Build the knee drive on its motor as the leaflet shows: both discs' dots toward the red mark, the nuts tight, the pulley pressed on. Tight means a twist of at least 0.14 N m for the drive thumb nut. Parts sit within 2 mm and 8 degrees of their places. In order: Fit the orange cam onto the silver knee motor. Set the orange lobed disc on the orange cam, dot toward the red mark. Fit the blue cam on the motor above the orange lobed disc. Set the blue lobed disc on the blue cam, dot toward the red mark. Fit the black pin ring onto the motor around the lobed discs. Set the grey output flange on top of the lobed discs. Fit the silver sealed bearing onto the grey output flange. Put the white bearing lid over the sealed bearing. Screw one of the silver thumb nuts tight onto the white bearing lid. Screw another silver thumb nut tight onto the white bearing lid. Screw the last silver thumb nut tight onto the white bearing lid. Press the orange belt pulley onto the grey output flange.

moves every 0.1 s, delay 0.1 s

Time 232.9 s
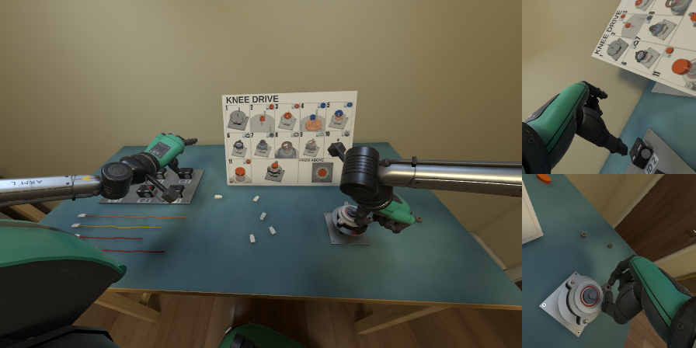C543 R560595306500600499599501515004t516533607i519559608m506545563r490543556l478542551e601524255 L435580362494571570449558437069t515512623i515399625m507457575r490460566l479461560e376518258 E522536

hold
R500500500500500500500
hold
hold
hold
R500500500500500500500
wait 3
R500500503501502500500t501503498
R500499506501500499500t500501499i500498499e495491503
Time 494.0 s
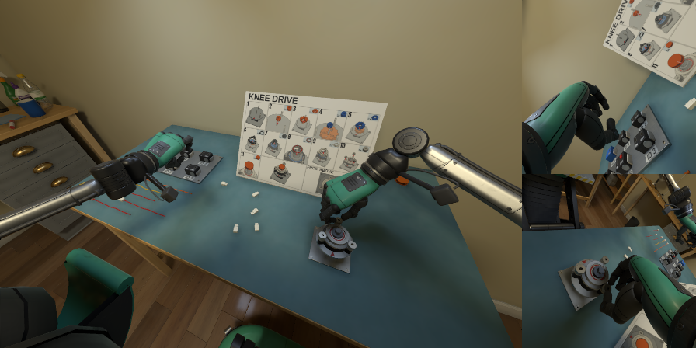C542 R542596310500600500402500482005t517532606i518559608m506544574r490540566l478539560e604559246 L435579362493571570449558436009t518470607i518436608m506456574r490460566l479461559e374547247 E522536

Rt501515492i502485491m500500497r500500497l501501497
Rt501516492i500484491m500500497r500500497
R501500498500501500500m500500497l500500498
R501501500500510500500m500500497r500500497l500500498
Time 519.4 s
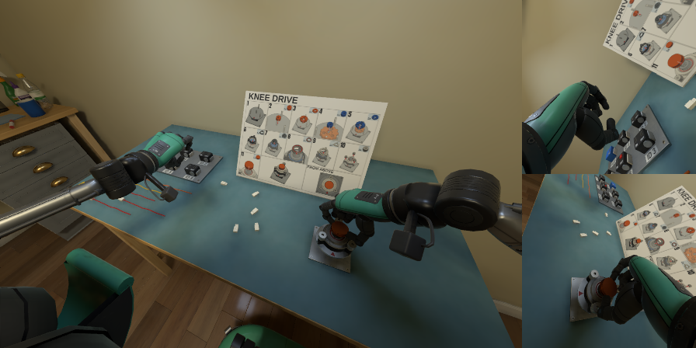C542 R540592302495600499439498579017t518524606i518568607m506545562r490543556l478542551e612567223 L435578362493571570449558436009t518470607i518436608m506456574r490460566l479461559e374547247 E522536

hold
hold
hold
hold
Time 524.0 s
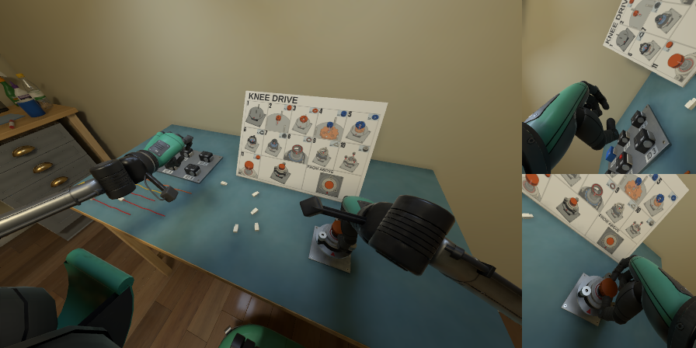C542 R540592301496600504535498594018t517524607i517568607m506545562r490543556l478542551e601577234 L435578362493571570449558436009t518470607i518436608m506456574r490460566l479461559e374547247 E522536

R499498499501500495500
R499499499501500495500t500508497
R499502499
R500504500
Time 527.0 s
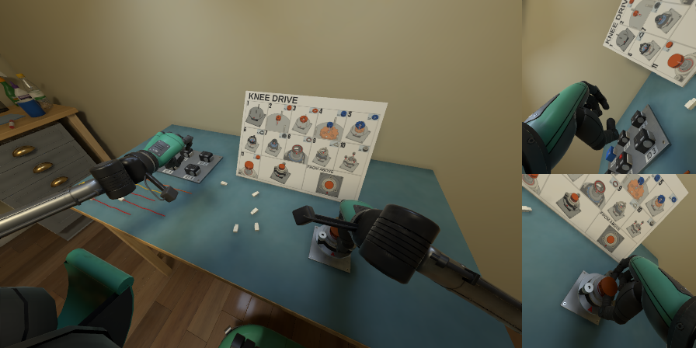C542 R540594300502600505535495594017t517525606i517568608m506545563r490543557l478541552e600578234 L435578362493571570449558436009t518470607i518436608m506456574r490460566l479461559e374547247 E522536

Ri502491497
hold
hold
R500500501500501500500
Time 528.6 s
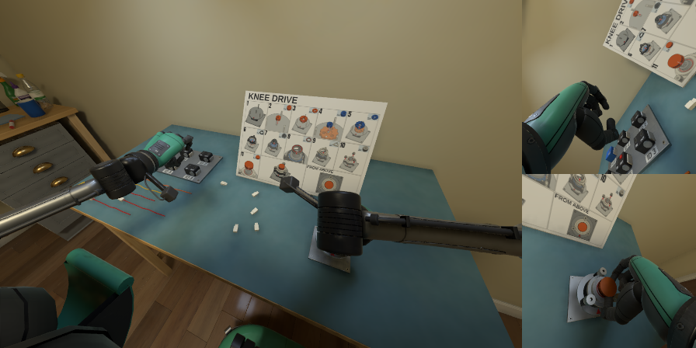C542 R540594299504600503577495563016t513525606i517566608m506545562r490543556l478542551e599545257 L435578362493571570449558437009t518470607i518436608m506456574r490460566l479461559e374547247 E522536

R499499502500477500500
R498500502500477500500
R498500502500485500500
hold
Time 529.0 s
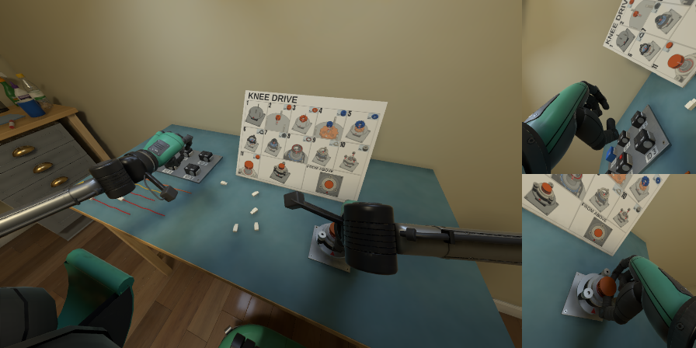C542 R540594300503600504554495584016t516525606i517566608m506545562r490543556l478542551e605538251 L435578362493571570449558437009t518470607i518436608m506456574r490460566l479461559e374547247 E522536

R497500501500498500500
hold
R499500501500500500500
hold
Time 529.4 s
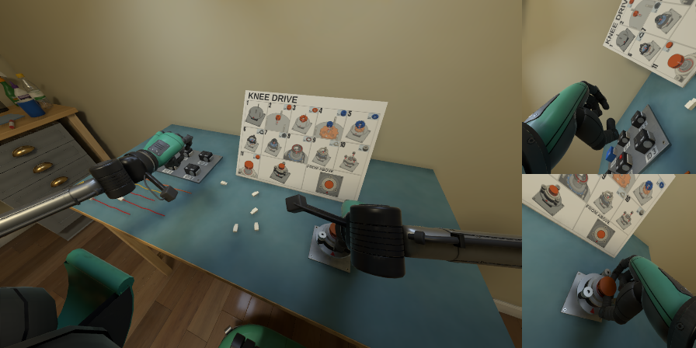C542 R540594300503600505552495585016t516525606i517566608m506545562r490543556l478542551e607538249 L435578361493571570449558436009t518470607i518436608m506456574r490460566l479461559e374547247 E522536

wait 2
Rt503505499i501494498
Rt501502500i500497499
R497499501t500499500i500501500
hold
R498500502t500498500i500501500
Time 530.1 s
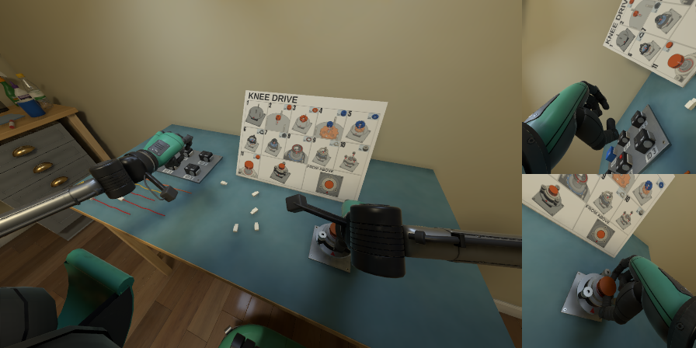C542 R540594300503600505552495585017t516524607i517568608m506545562r490543556l478542551e607538249 L435578362493571570449558436009t518470607i518436608m506456574r490460566l479461559e374547247 E522536

Rt500497500i500501500
Rt501495500i500503500
Ri500504499
Ri500503499
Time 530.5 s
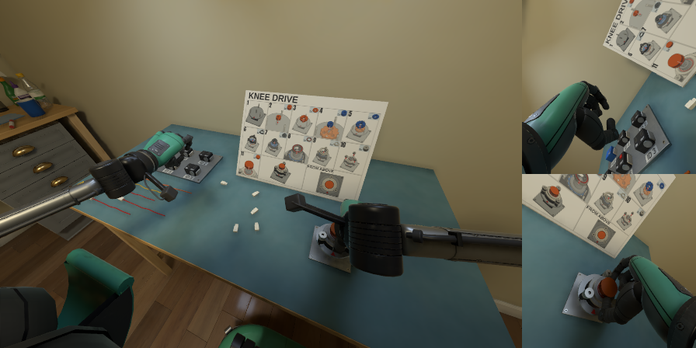C542 R540594300503600505552495585023t516520607i517570608m506545562r490543556l478542551e607538250 L435578361493571570449558436009t518470607i518436608m506456574r490460566l479461559e374547246 E522536

Rt500501500i499502500m500499505r500498503l500499501
Rt500502500m500499506r500498506l501498505
Rm500500506r500499505l500498504
Rm500500506r500499503l501498506
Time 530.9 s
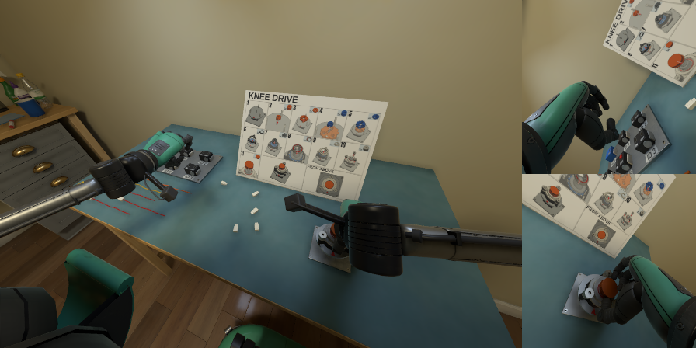C542 R540594300503600504552495585023t516520607i516573608m506544567r490541560l478541553e606538250 L435578361493571570449558436009t518470607i518436608m506456574r490460566l479461559e374547246 E522536

Rm500500505r500500502
Rm500499505r500500502l501499504
Rr500500502l500500502
Rr500500502
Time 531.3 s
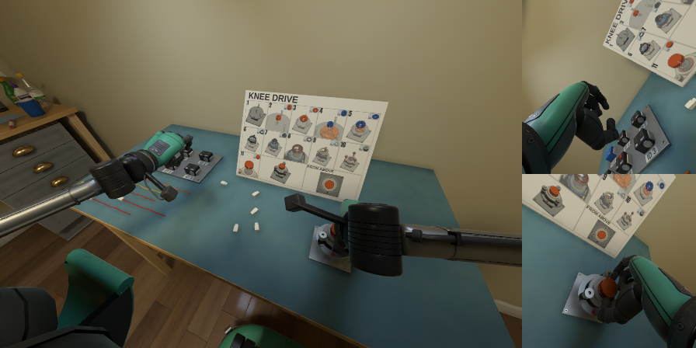C542 R540594300503600504552495585023t516521607i516573608m506544574r490541563l479539558e606538250 L435578361493571570449558436009t518470607i518436608m506456574r490460566l479461559e374547246 E522536

Rr500500502l500500501
R500494500499500501500r500500502
R500487500498500501500t500501500i500498500
R500486500t501507500i501493500
R499491500t501510500i501491500
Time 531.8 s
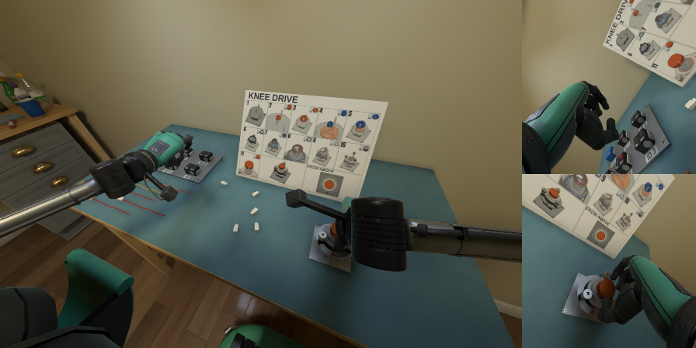C542 R540591300502600503552496585022t516521607i516573608m506544574r490540565l479539560e607537249 L435578361493571570449558436009t518470607i518436608m506456574r490460566l479461559e374547246 E522536

Rt501503499i501498499m500500499l500500499
Rt500499500i500498500m501500500l501500500
Rt501502500i501496500m500500501l501500500
Rt500501500i500495500m500500501
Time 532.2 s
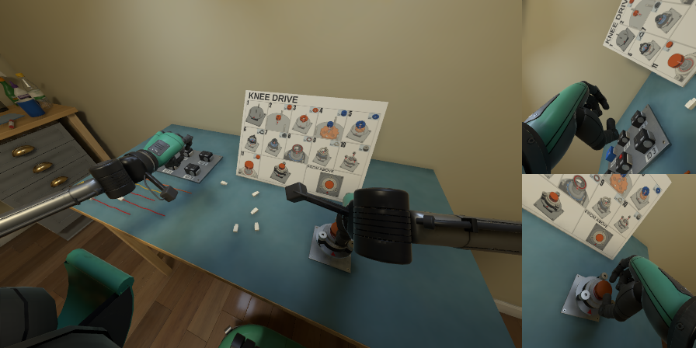C542 R540589300502600503552497585013t517527606i518567608m506544574r490540566l479539559e607536250 L435578361493571570449558436009t518470607i518436608m506456574r490460566l479461559e374547246 E522536

Rt500504500
Rt500503500i500499500
Rt500499500
R500501500t500502500
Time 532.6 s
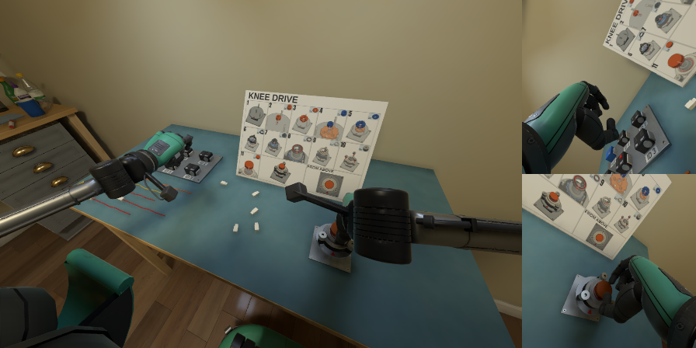C542 R540589300502600503552497585008t517530607i518562608m506543575r490540566l479539559e607536250 L435578361493571570449558436009t518470607i518436608m506456574r490460566l479461559e374547246 E522536

R500504500t500501499i500497499m500500499
R500507500t500502500i500499500
R500507500t500501499i500498499
R500507500i500501500
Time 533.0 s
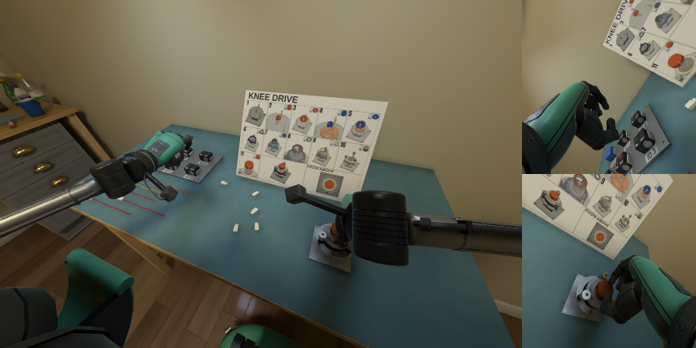C542 R540590300502600503552497585006t517531606i518561608m506543574r490540566l479539559e607537250 L435578361493571570449558436009t518470607i518436608m506456574r490460566l479461559e374547246 E522536

R500509500t501501501i500501501m500500501
Rt501500502
R500508500t501500501i500500501
R501509500t501502500i500498500m500500498r500500499l500500499
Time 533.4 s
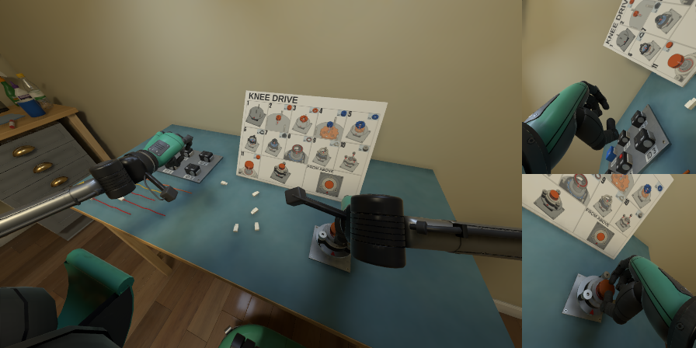C542 R540592300502600504552496585004t517533604i518561606m506543574r490540566l479539560e607537250 L435578362493571570449558437009t518470607i518436608m506456574r490460566l479461559e374547247 E522536

R501509500t501504499i500495499m500500497r500500497l500500497
Rt501504500m500500497
R500508500m500500497r500500497
Rm500500497r500500497l501500497
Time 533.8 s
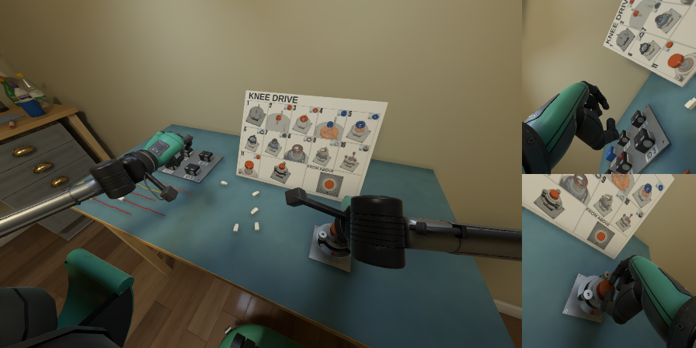C542 R540592300502600504552496585001t517535603i519559605m506543572r490540563l479539557e607538250 L435578362493571570449558437009t518470607i518436608m506456574r490460566l479461559e374547247 E522536

Ri500498501m500500497
Rt501499503i500501502m500500497r500500497
R500502499m500500497l500501498
R501494500t500498503r499501499l500501500
R512488512500499500500t500494505i499505504m500501500r499501500
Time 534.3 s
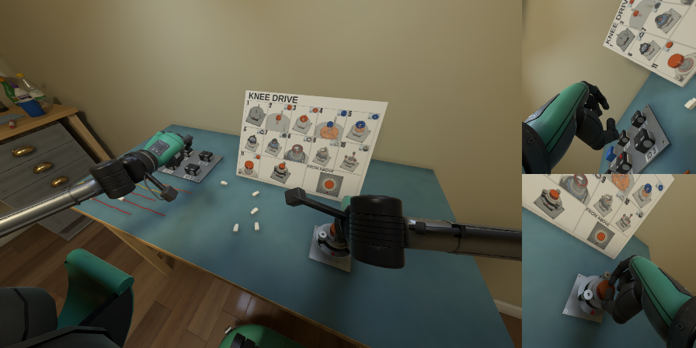C542 R540592300502600503553496585000t518537603i519558605m506543567r491540560l480539554e607538250 L435578362493571570449558437009t518470607i518436608m506456574r490460566l479461559e374547247 E522536

R528484529501499499500t498488507i497513507m500500504r500500502l500500502
R542485537505499496500t497478509i497521508m500500506r500498503l500499505e514489480
R550487537509498493500t497479507i497521507m500500506r500499506e515490476
R555490531515496488500t499485504m500500504e517496470
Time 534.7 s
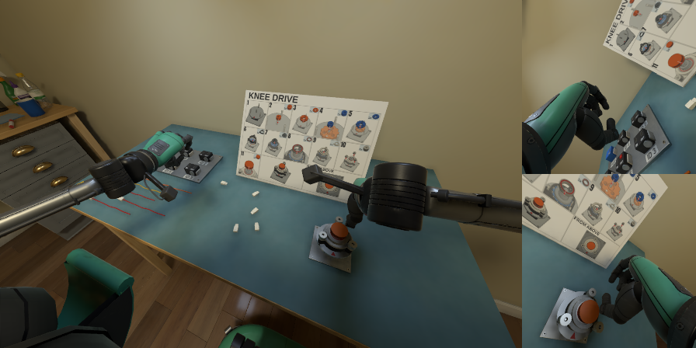C543 R550586310504600506551493586017t516525611i516571613m506543570r490540561l479539556e610534244 L435578361493571570449558436009t518470607i518436608m506456574r490460566l479461559e374547246 E522536

R559491524521495484500r500501503e518501464
R561493515525495481500l500500501e519507457
R564494507527495478500t500499500e517511451
R564496498523495478500e514510447
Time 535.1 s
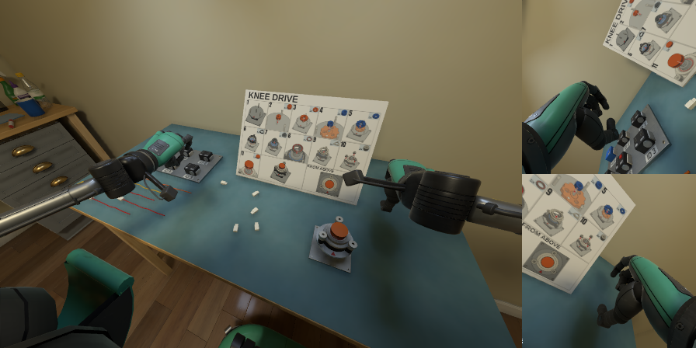C543 R576582321524592532541460582039t515510615i515584616m506543574r490540566l479539559e618534229 L435578361493571570449558436009t518470607i518436608m506456574r490460566l479461559e374547246 E522536

R563498490517495480500e510509444
R562498482508496483500e506503442
R562498475499497487500
R558496468493498491500
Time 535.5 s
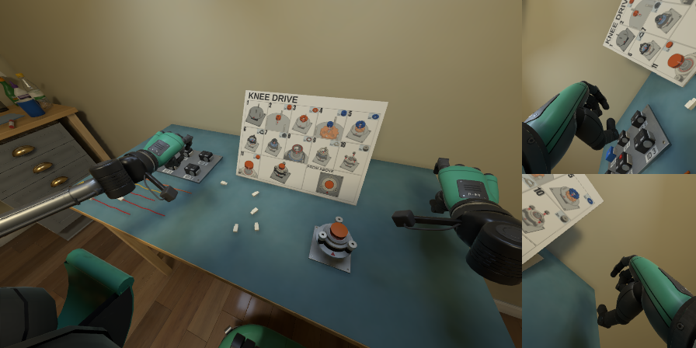C542 R603580319545571554519433572039t515510615i515584616m506543574r490540566l479539560e622537206 L435578361493571570449558436009t518470607i518436608m506456574r490460566l479461559e374547246 E522536

R553497462490499494500
R546497455491499496500
R541498449493499496500
R533499448496499496500e472503440
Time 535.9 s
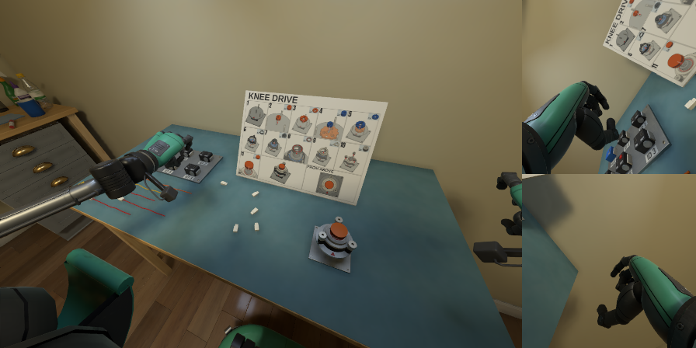C542 R624579305551572547512440579039t515510615i515584616m506543574r490540566l479539560e618537180 L435578362493571570449558437009t518470607i518436608m506456574r490460566l479461559e374547246 E522536

R524499451e469503449
R515499462500500499500e473503461
R509500473
R504501486
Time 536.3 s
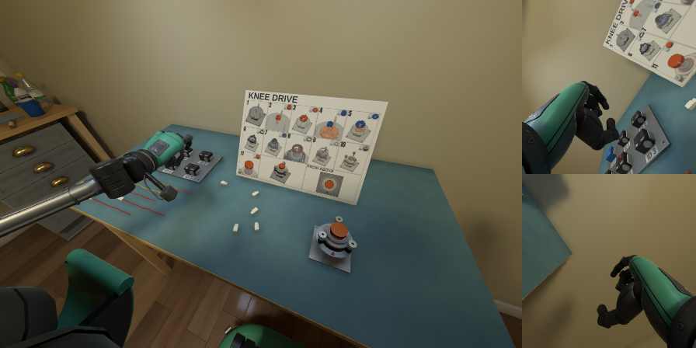C542 R637578282554572545508443582039t515509615i515584616m506543574r490540566l479539560e606538158 L435578362493571570449558437009t518470607i518436608m506456574r490460566l479461559e374547247 E522536

R502500495500500500500
hold
hold
hold
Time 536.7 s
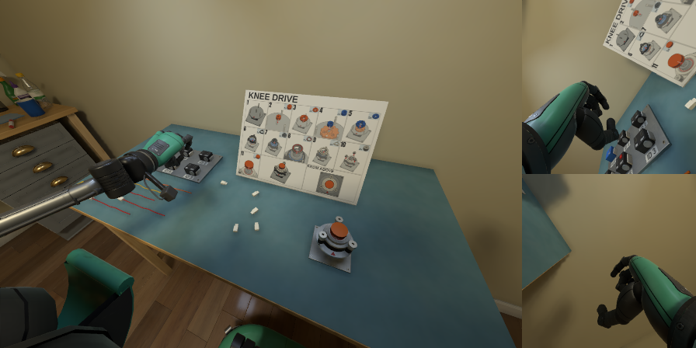C543 R638578278554571545507443582039t515509615i515584616m506543574r490540566l479539560e603538154 L435578361493571570449558436009t518470607i518436608m506456574r490460566l479461559e374547246 E522536

R500500500
hold
hold
hold
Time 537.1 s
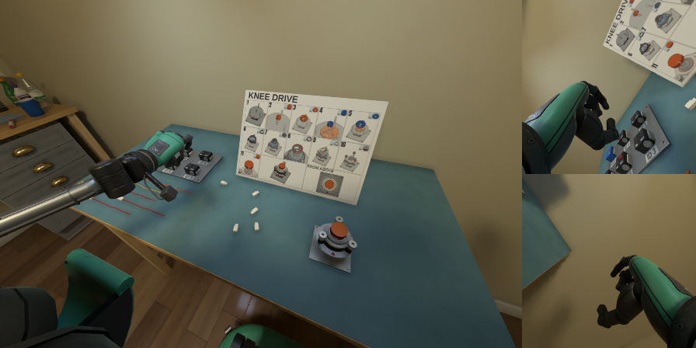C543 R638578279554571545508443582039t515509615i515584616m506543574r490540566l479539560e603538155 L435578361493571570449558436009t518470607i518436608m506456574r490460566l479461559e374547246 E522536

hold
hold
hold
hold
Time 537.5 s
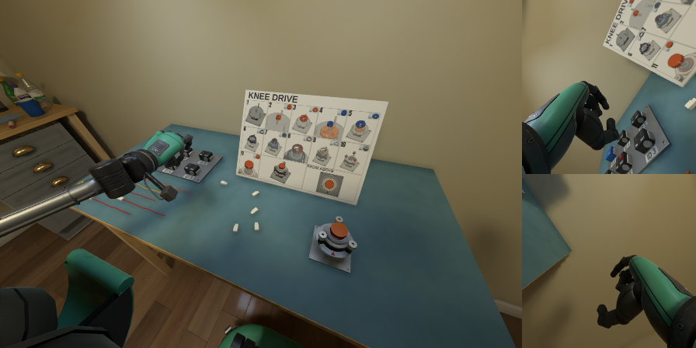C543 R638578279554571545508443582039t515509615i515584616m506543574r490540566l479539560e603538155 L435578361493571570449558436009t518470607i518436608m506456574r490460566l479461559e374547246 E522536

done
